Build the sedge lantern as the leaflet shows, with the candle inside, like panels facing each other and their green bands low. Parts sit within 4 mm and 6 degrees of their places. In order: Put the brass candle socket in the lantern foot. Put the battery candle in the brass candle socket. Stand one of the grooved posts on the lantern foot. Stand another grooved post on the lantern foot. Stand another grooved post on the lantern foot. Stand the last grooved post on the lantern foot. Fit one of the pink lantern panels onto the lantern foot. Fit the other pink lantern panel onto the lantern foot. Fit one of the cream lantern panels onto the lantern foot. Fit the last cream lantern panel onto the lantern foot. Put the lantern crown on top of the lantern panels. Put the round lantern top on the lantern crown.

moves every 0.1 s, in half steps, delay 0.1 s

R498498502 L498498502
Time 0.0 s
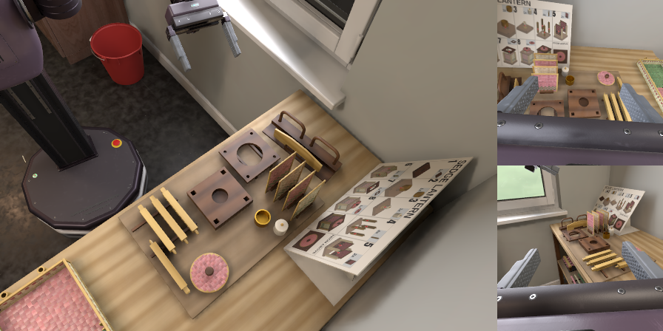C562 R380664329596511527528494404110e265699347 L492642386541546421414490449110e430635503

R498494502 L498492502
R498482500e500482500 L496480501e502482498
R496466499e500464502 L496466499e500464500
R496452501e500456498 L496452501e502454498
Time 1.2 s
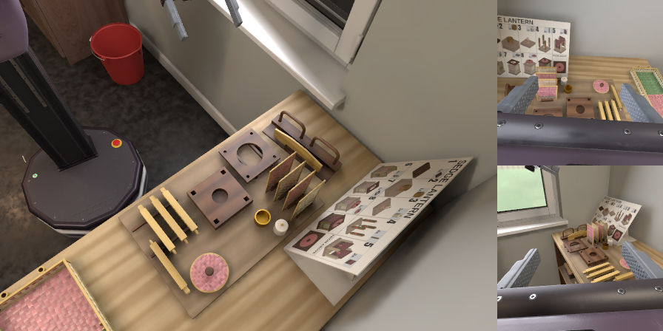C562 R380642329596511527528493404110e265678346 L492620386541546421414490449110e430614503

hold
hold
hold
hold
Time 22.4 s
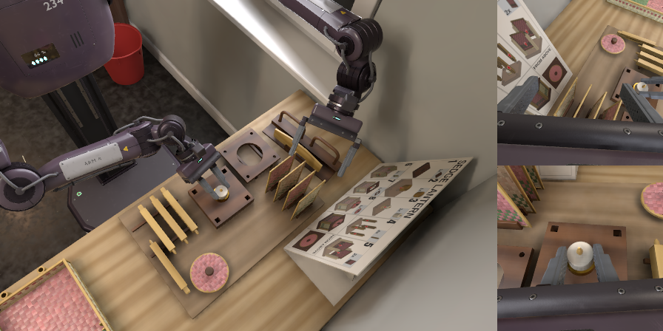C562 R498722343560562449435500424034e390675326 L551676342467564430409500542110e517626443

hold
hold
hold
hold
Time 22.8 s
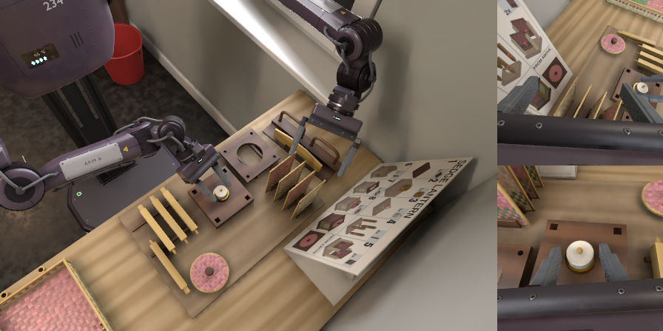C562 R498723343560562449436500424050e390675326 L551676342467564430409500542110e517626443

hold
R496478501 L484492502494508499460
R491458503 L469486503490514499460
R483448504500502500500 L457482504486522498460
R472452500502504500475 L449480504482528497500
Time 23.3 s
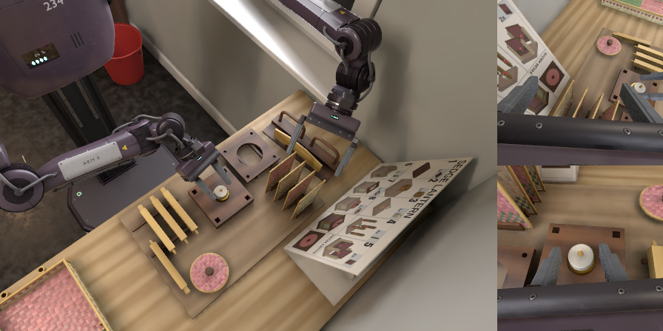C562 R497717344560562449435500424050e390673323 L547674343463561430413503549110e517626444

R447472492503506505500 L445478504480530497500
R422492482507510509500 L443478505480530497460
R406502480509514509500 L443476505480530497460
R402506479509516509500 L443476505480530497465e502484498
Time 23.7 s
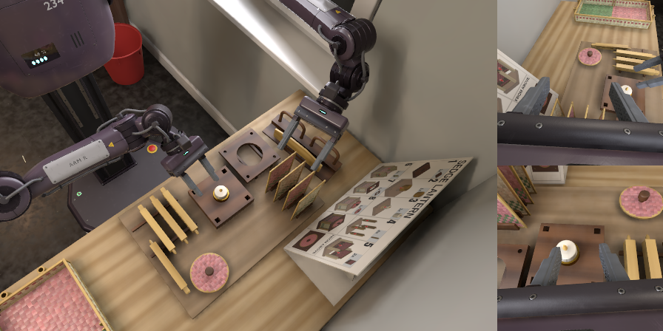C562 R484712341554567449431500427046e382671315 L536670344448551432426513566065e517626446

R410508480509514509500 L445476506480530497500e503478496
R424512482507512509500 L446476506480530497500e501478492
R451522487505508507500 L446478506482528497500
R481528491 L450480507484526498500
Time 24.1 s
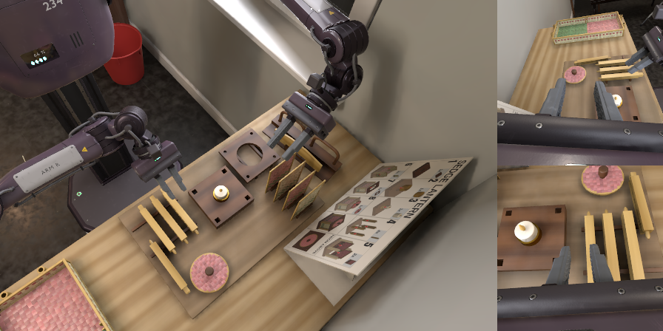C562 R466714337545573448425500434025e373670311 L525665345434543438443526578038e517622447

R495520495 L461486506486522498500
L471488504490516499500
hold
L492496501498502500500
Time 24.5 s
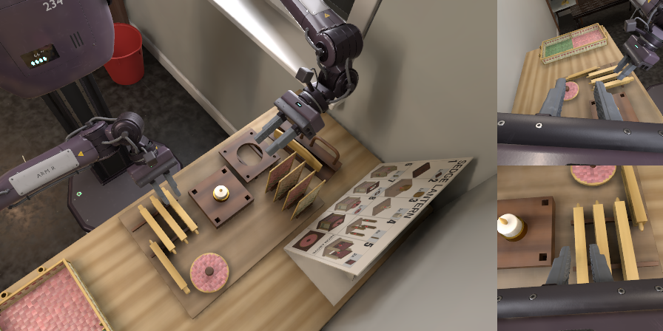C562 R465718336544574448424499435025e372671311 L518662346426539444455534583038e517619446

hold
hold
R503514496502500500500
R505530493504500501500
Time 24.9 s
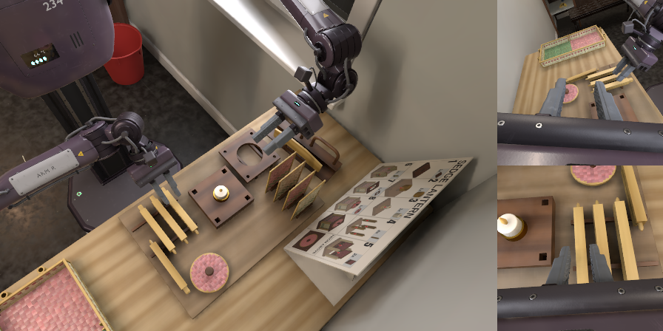C562 R466718336544574449424500435025e371672312 L518662346426538444455534583038e517619446

R503534490504500503500
R503532492
R505530495
R503526494
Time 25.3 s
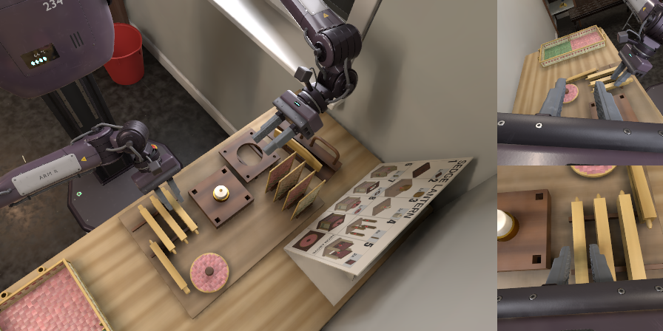C562 R467726334542576450424500435025e369677316 L518662346426538444455534583038e517619446

R500514498e498512516
hold
hold
R496498499500500500475
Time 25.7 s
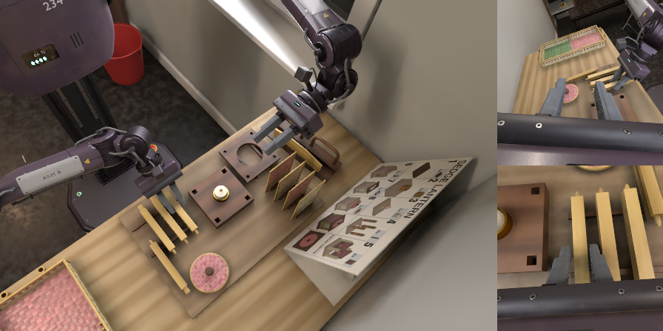C562 R468729334543576450424500435025e368678318 L518662346426538444455534583038e517619446

hold
R498500500
hold
hold
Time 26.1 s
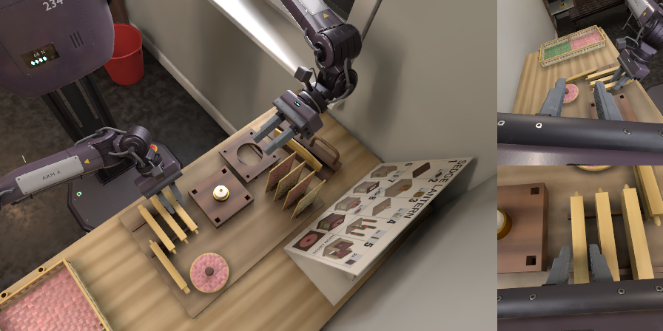C562 R468729334543576450424500435021e368678318 L518662346426538444455534583038e517619446

hold
R498494500
R498472500
R496448501498498498500
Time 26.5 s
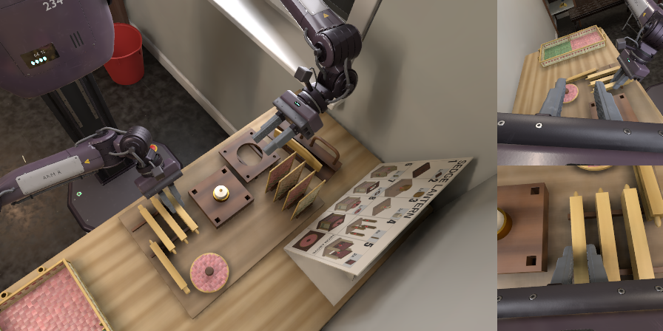C562 R468728334542576450424500435017e368677318 L518662346426538444455534583038e517619446

R498434502497486493500
R497432504496474489500
R497436504494468487500
R497444504494466487500
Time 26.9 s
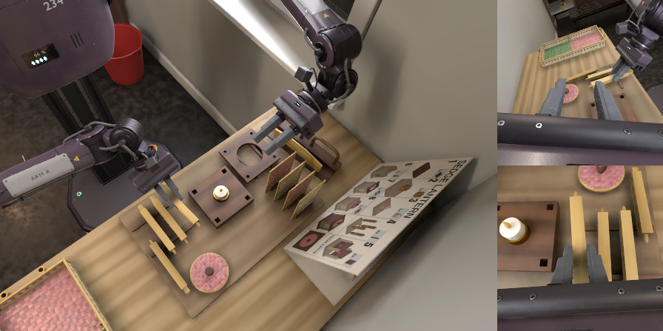C562 R468714334553572455434502425017e362674312 L518662346426538444455534583038e517619446

R499448504494466487500e428524523
R499446506494466487500e423530539
R497446508494466487500e427526544
R497446506494466487500e435522543 L494498501500502500500
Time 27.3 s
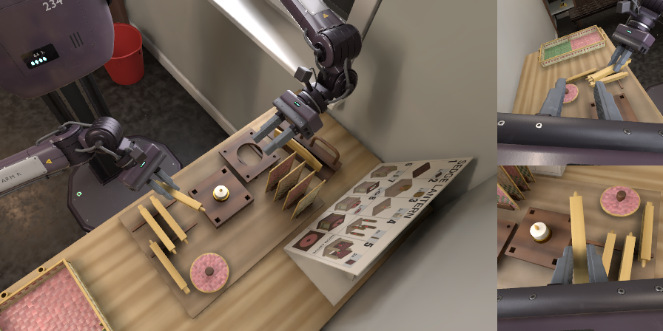C562 R468702335569564468455503411017e346679319 L518662346426538444455534583038e517619446

R495448505494464487500e448518539 L486498498494506499500
R493450503496464487500 L477494494486512496500
R493452503496464489500 L466492495481520495500
R493454503495464491500 L460488494477524492500
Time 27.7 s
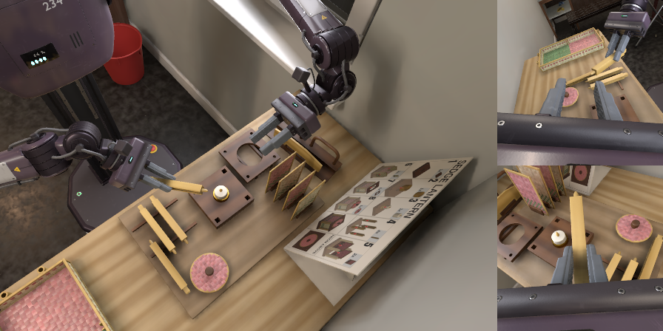C562 R467691336582556485481502402017e337680324 L514661345423536447462541583038e517617445

R494456501495464491500 L459488492475524492500
R492456499497464491500 L456490493473526494500
R490458497497464493500 L456490495473526494500
R490460497497462495500 L458488494473526492500
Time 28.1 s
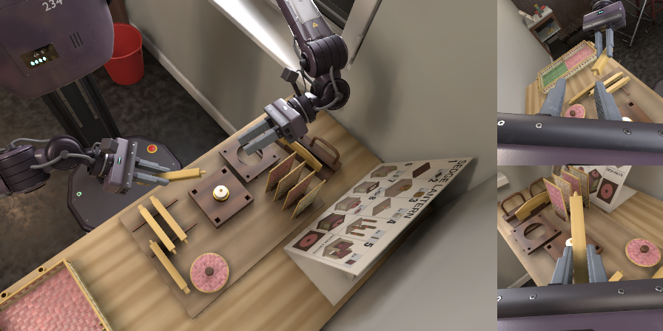C562 R466681336586550507508499400017e336675317 L506659344415530457480558579038e517613443

R489460494499462496500 L458490494473526492500
R489462492499464496500 L458490494473526494500
R489464490499464496500 L460490496473524494500
R487466490499462496500 L460490496473524494500
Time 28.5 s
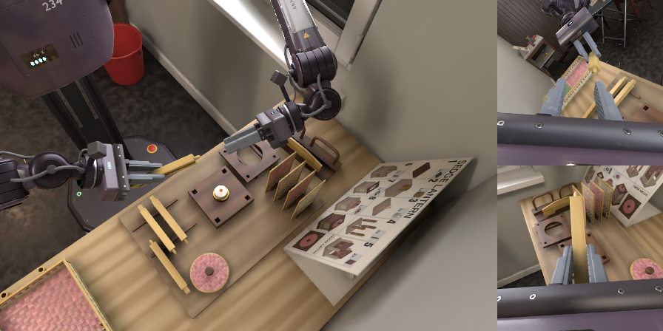C562 R464673334582548530536497407017e339668309 L497657342409527468498574567038e517609438

R485466490498462498500 L458490496475526494500
R486468488498464498500 L458492496475526492500
R488470488500464498500 L460492494473526492500
R487472490500466498500 L460492494473526494500
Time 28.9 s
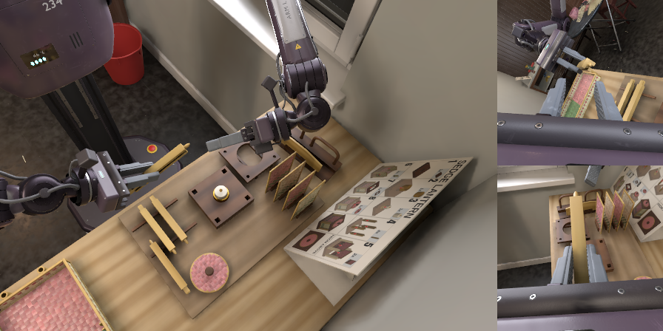C562 R462666332572547551560495420017e345662303 L489656341406527481514586549038e516607432

R489478492498472500500e528464474 L462492496475524494500
R491484495498480500500e517466478 L464494499477522494500
Re510480487 L470492497481518495500
R496496501 L478496499486514496500
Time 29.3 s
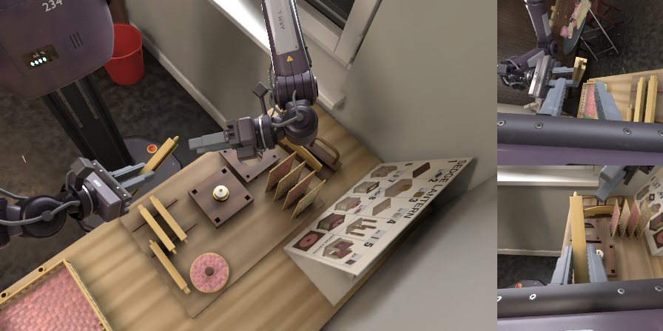C562 R460662330562547563574494433017e349656298 L481654340404528493525592529038e515605425

hold
L495498503498502500500
hold
hold
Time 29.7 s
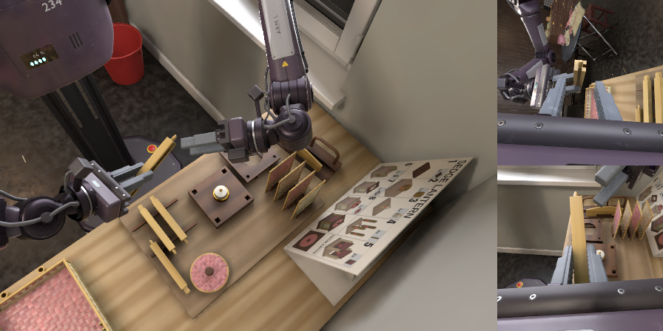C562 R460662330561547563574494433017e348656298 L479654340405530496528593523038e515604424

L498498502
hold
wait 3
L477506503
L453512501
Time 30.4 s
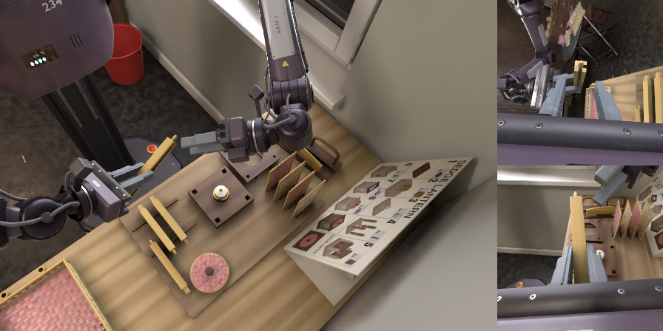C562 R460662330561547563574494433017e348656298 L479654340405529496528593523038e515604424

L445512500498500498500
L448512498e491486476
L452512499e492490474
L462510500e493494481
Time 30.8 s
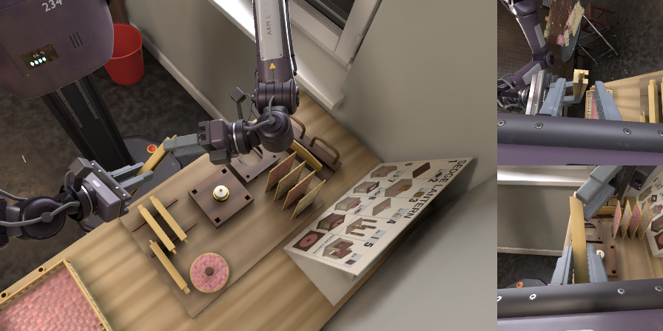C562 R460662330562547563574494433017e348656298 L468657339405530496529593523038e513600420

L477506503
hold
hold
L500498502500500500462
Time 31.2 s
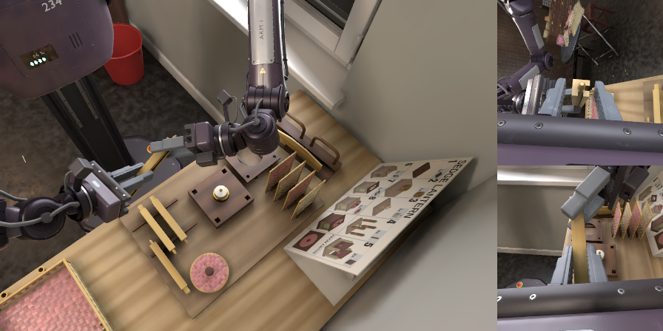C562 R460662330561547563574494433017e348656298 L464659339405530496529593523038e513599419

hold
hold
hold
hold
hold
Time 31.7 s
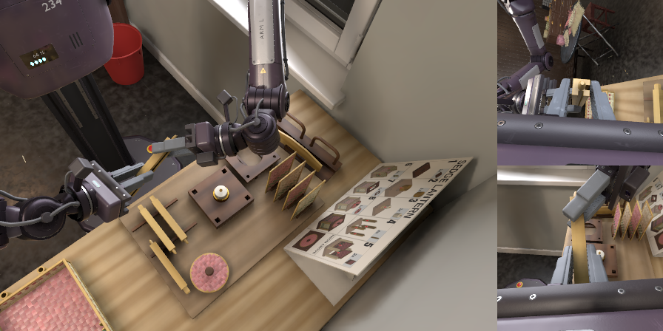C562 R460662330561547563574494433017e348656298 L464658339405530496528593523018e513599419

hold
hold
R498498502500500500517
hold
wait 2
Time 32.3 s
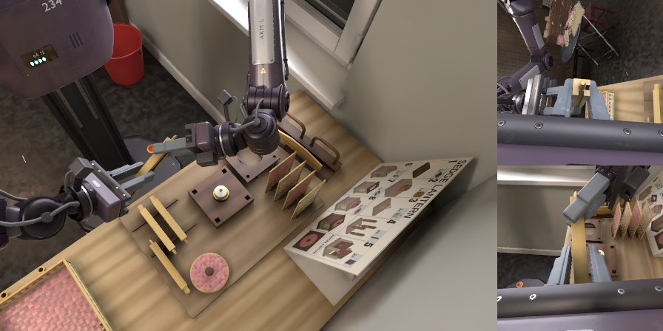C562 R460662330561547563574494433034e348656298 L464659339405530496528593523017e513600419

R496496499
R487480490e490476488
R475464480e472454482 L498500502500498500500
R466460471500508502500e458452485 L500504498506494501500
